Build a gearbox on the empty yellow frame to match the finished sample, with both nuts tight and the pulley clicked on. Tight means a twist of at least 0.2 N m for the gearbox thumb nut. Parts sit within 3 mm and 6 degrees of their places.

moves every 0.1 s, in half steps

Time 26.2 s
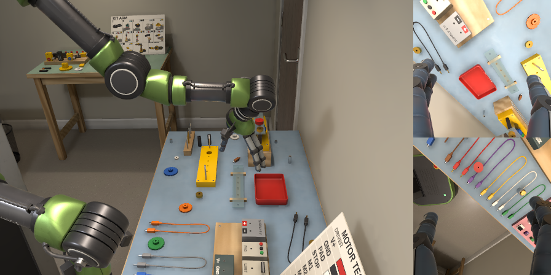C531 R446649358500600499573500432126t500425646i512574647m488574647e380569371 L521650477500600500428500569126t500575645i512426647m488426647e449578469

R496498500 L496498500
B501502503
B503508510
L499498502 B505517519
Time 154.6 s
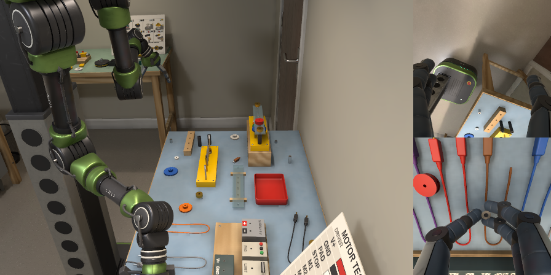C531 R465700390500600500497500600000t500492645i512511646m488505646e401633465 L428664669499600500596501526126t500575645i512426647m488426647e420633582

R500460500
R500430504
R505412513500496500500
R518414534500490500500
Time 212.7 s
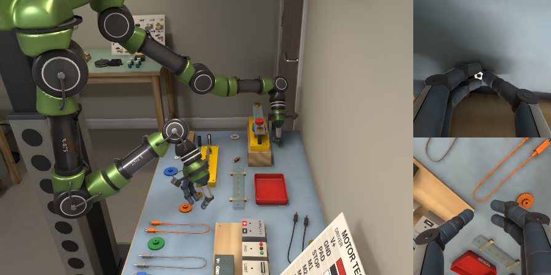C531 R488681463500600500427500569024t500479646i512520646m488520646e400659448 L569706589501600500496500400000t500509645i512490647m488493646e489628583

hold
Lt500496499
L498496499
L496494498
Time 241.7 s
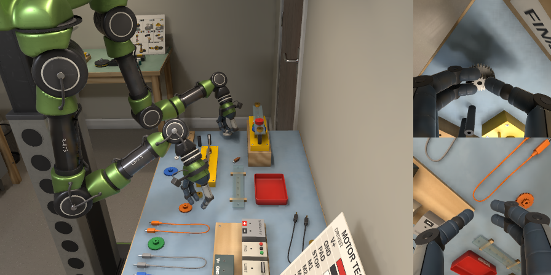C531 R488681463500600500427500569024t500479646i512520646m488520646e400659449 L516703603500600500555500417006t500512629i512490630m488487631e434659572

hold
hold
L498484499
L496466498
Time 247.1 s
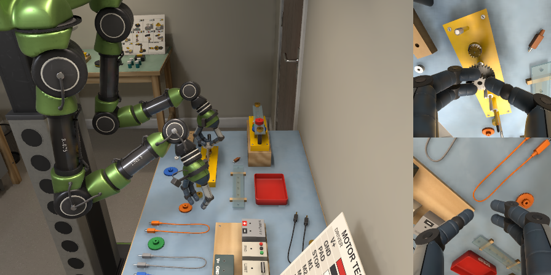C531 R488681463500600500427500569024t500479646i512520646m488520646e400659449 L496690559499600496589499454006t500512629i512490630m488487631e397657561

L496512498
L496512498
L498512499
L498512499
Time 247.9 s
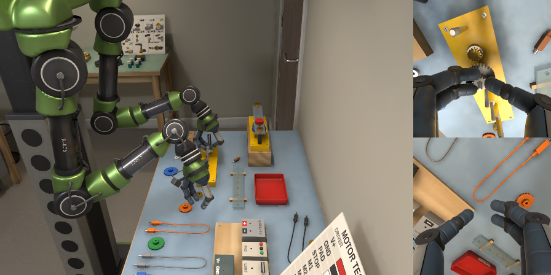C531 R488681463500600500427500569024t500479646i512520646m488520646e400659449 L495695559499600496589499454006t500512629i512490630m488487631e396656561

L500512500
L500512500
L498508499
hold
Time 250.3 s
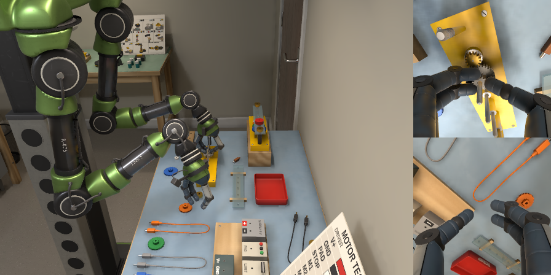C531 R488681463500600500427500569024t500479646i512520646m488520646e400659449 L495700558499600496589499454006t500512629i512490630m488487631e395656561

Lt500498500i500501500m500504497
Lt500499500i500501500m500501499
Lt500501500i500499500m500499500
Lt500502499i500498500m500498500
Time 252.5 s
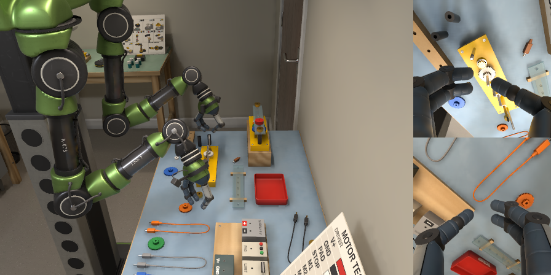C531 R488681463500600500427500569024t500479646i512520646m488520646e400659449 L497680571500600498578499438022t500520629i512481631m488481631e408659559

L509502594503542499500
L501514590503540499500
L491534579503536499500
L480552564503528499500
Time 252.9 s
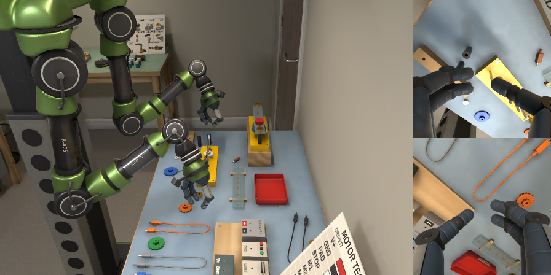C531 R488681463500600500427500569024t500479646i512520646m488520646e400659449 L498682587501600499561499421022t500520629i512481631m488481631e418660562

L480562539502518501500
L487562520502510501500
L492552508
L495538502503502499500
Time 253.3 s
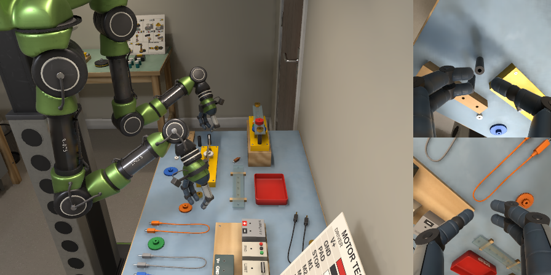C531 R488681463500600500427500569024t500479646i512520646m488520646e400659449 L496692592500600499554499416022t500520629i512481631m488481631e417660561

L496522500
L498510499503500499500
hold
hold
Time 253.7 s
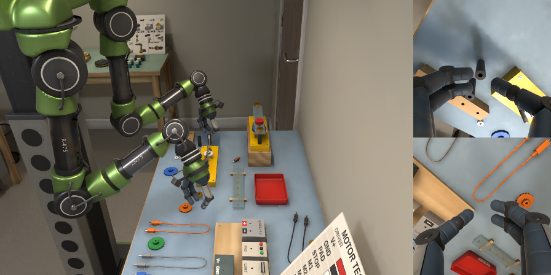C531 R488681463500600500427500569024t500479646i512520646m488520646e400659449 L495696592501600501554500416022t500520629i512481631m488481631e416660560

hold
L500504500
L502514501
L501522498
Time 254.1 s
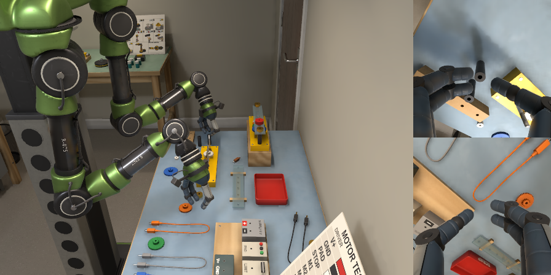C531 R488681463500600500427500569024t500479646i512520646m488520646e400659449 L496697592501600501554500416022t500520629i512481631m488481631e416660560

L501528498
L498528499
L498524499
L496516498
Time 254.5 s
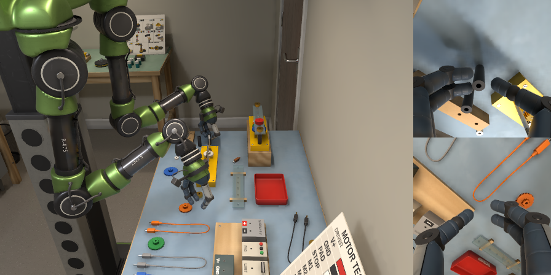C531 R488681463500600500427500569024t500479646i512520646m488520646e400659449 L496702592500600501554500416022t500520629i512481631m488481631e415660560

hold
hold
hold
Lt500496501i500504500m500504500
Li500505500m500505500
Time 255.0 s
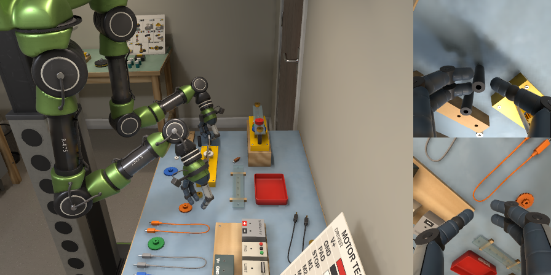C531 R488681463500600500427500569024t500479646i512520646m488520646e400659449 L496703592501600501554500416019t500518629i512482631m488483631e415660559

Lt500495500i500505500m500505500
Lt500495500i500505500m500505500
Lt500495500i500505500m500505500
Lt500495500i500505500m500505500
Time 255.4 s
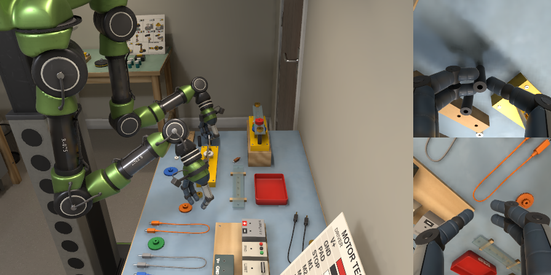C531 R488681463500600500427500569024t500479646i512520646m488520646e400659449 L496703592501600501554500416008t500513630i512488631m488488631e415660559

Lt500499500i500505500m500503500
Lt500498498i500501499m500502498
Lt500496497i500502498m500503498
hold
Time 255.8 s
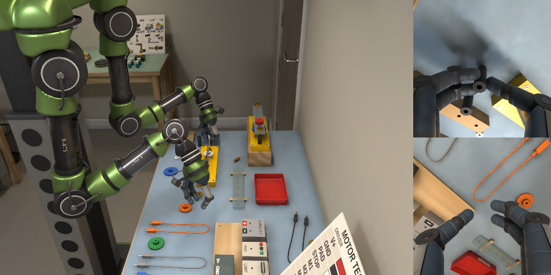C531 R488681463500600500427500569024t500479646i512520646m488520646e400659449 L496703592501600501554500416006t500512629i512489631m488489631e415660559

hold
hold
L499486502
L499468502500498500500
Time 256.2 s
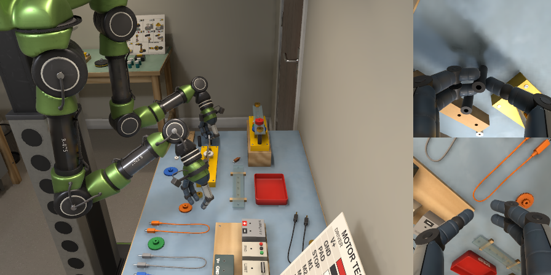C531 R488681463500600500427500569024t500479646i512520646m488520646e400659449 L496702592501600501554500416006t500512629i512489631m488489631e415660559

L499446502500494500500
L497430501500492500500
L498420499500492500500
L500416496500490500500
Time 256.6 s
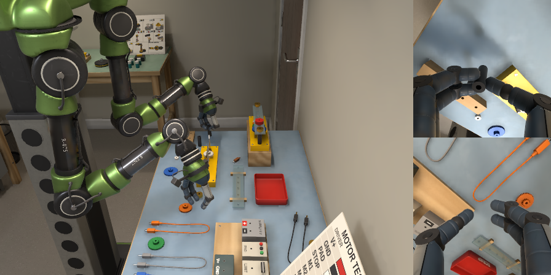C531 R488681463500600500427500569024t500479646i512520646m488520646e400659449 L496690592501600501558500418006t500512629i512489631m488489631e416660560

L500416491500486500500
L498418486500480500500
L496434479500472500500
L498452471500466500500
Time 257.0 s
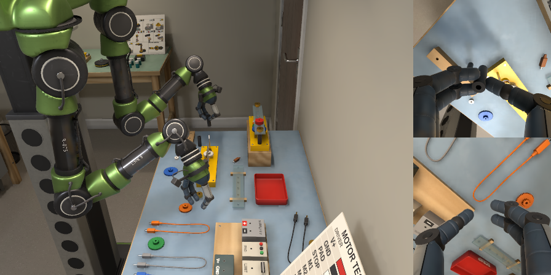C531 R488681463500600500427500569024t500479646i512520646m488520646e400659449 L496677589501600501568501427006t500512629i512489631m488489631e418660562

L498470464500460500500
L499484462500458500500
L500492461498458499500
L499498458498458499500
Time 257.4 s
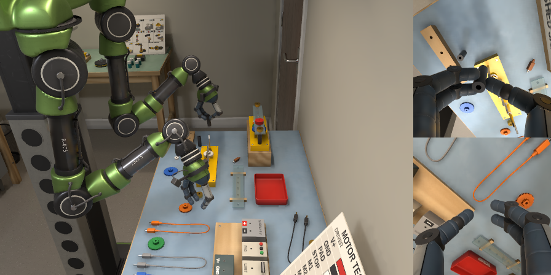C531 R488681463500600500427500569024t500479646i512520646m488520646e400659449 L496674583500600501584500446006t500511629i512489631m488489631e413660560

L499500458501458498500
L498504460501458498500
L500508465501462498500
L500512471500468500500
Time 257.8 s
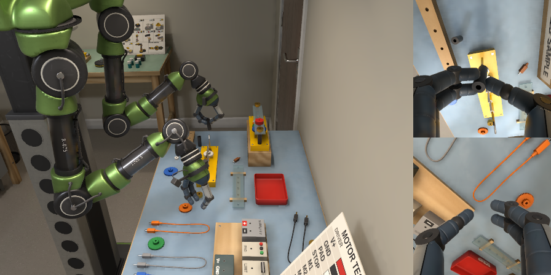C531 R488681463500600500427500569024t500479646i512520646m488520646e400659449 L496675576500600501595500468006t500511629i512489631m488489631e406659559

L499516482500480500500
L498518490500488500500
L495514496
Lt500498500i500503498m500504498
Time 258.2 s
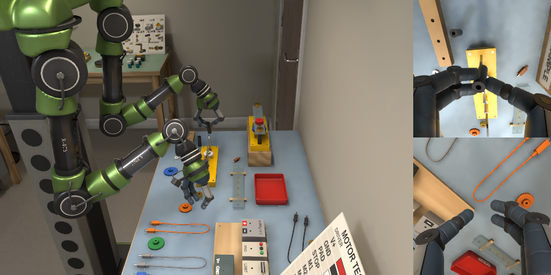C531 R488681463500600500427500569024t500479646i512520646m488520646e400659449 L496678574500600501597501475006t500511629i512489631m488489631e403658559

hold
hold
L500502500500500504500
L500504500500500509500
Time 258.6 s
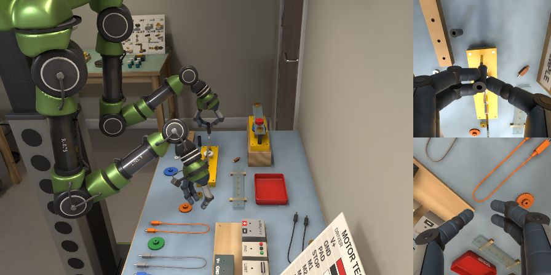C531 R488681463500600500427500569024t500479646i512520646m488520646e400659449 L496678574498600501597502475006t500512630i512489630m488489631e403658559

L502504501501500512500
L502504501503500512500
L500504500502500510500
L500504500501500507500
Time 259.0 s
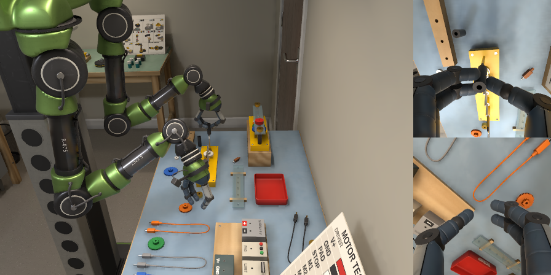C531 R488681463500600500427500569024t500479646i512520646m488520646e400659449 L496679574492600502596509475006t500512630i512489630m488489631e407659561

L497502501500500504500
hold
hold
L498498499
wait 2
L498500499
L500502500
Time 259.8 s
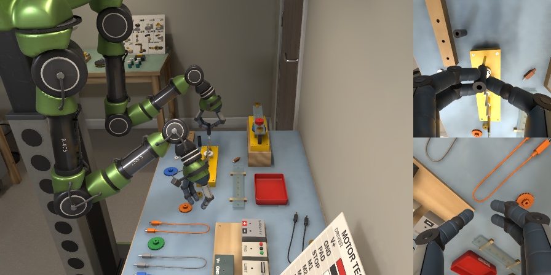C531 R488681463500600500427500569024t500479646i512520646m488520646e400659449 L496679575490599503596510475006t500512630i512489630m488489631e408659561

hold
L497504501
L497504501
L497504501
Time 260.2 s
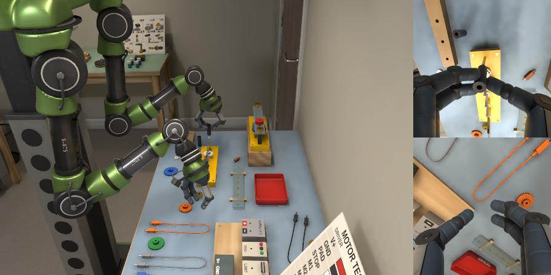C531 R488681463500600500427500569024t500479646i512520646m488520646e400659449 L496680575490599502596510475006t500512630i512489630m488489631e408659561

L498502499
hold
Lt500497498
hold
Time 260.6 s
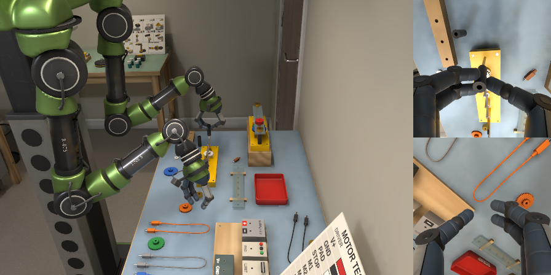C531 R488681463500600500427500569024t500479646i512520646m488520646e400659449 L496681575490599503596510475006t500512630i512489630m488489631e408659561

hold
L497502501
L497506501
L497510501
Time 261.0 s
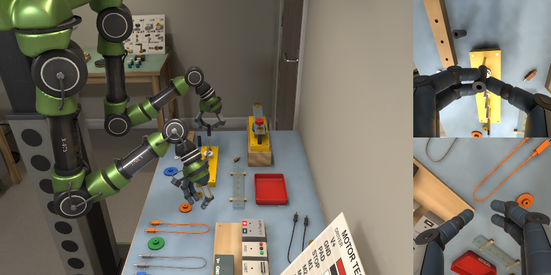C531 R488681463500600500427500569024t500479646i512520646m488520646e400659449 L496681575490599502596510475006t500512629i512489630m488489631e408659561

L498512499
L498512499
L498514499
L498514499
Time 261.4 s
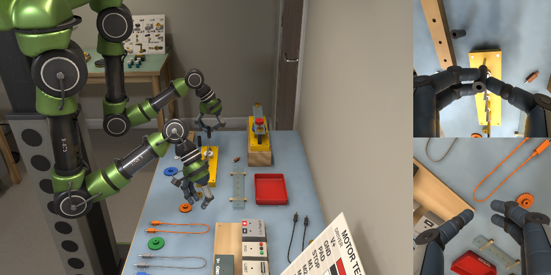C531 R488681463500600500427500569024t500479646i512520646m488520646e400659449 L496683575490599502596510475006t500512629i512489630m488489631e406659560

L498512499
L498512499
L498514499
L498498499t500496499i500503499m500504498
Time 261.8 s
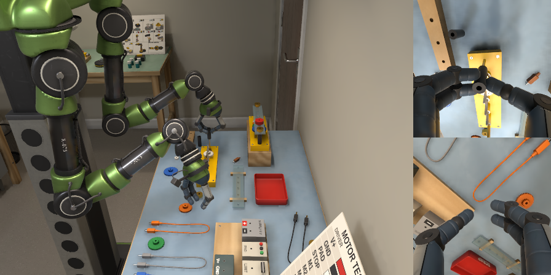C531 R488681463500600500427500569024t500479646i512520646m488520646e400659449 L496686575490599503596510475006t500512629i512489630m488489631e406659560

Lm500504497
Li500504498
hold
hold
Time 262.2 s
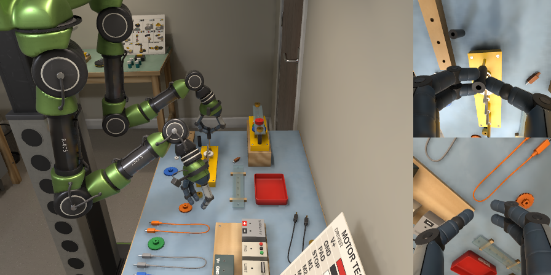C531 R488681463500600500427500569024t500479646i512520646m488520646e400659449 L496685575490599503596510475005t500511629i512489630m488489631e406659560

hold
hold
L497498501
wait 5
L499500502
L499502502
L500502500
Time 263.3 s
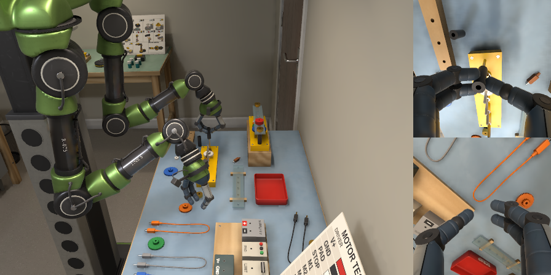C531 R488681463500600500427500569024t500479646i512520646m488520646e400659449 L496685575490599502596510475005t500511629i512489630m488489631e406659560

L498504499
L498506499
L498508499
L498510499
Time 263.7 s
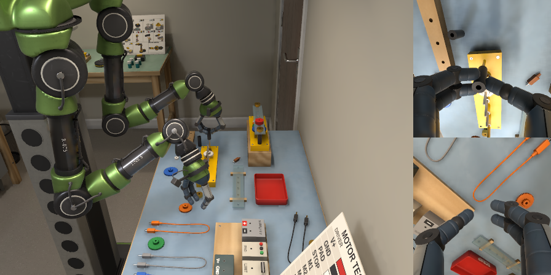C531 R488681463500600500427500569024t500479646i512520646m488520646e400659449 L496686575490599502596510475005t500511629i512489630m488489631e405659560

L498512499
L498514499
L498514499
L497514501
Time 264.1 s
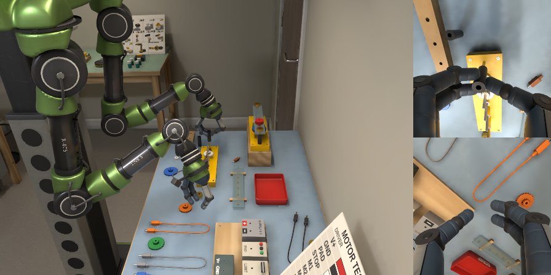C531 R488681463500600500427500569024t500479646i512520646m488520646e400659449 L496688575490599503596510475005t500511629i512489630m488489631e405658560

L497514501
L499514502
L499514502
L499514502
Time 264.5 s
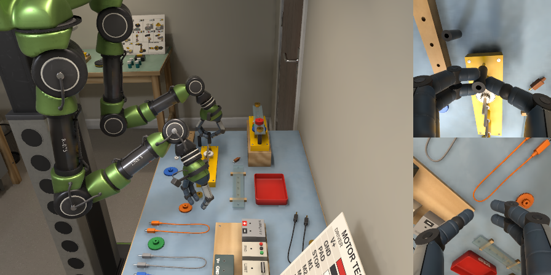C531 R488681463500600500427500569024t500479646i512520646m488520646e400659449 L496691575490599502596510475005t500511629i512489630m488489631e404658560

L500512500
L500514500
L500514500
L498514499
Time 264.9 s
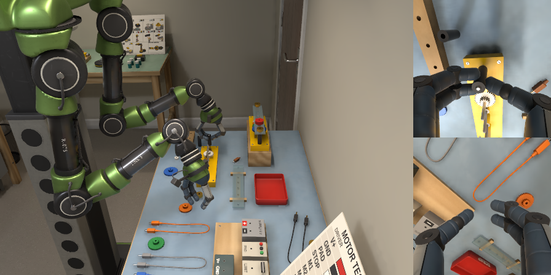C531 R488681463500600500427500569024t500479646i512520646m488520646e400659449 L496693575490599503596510475005t500511629i512489630m488489631e403658560

L497514501
L497514501
L497514501
L497510501
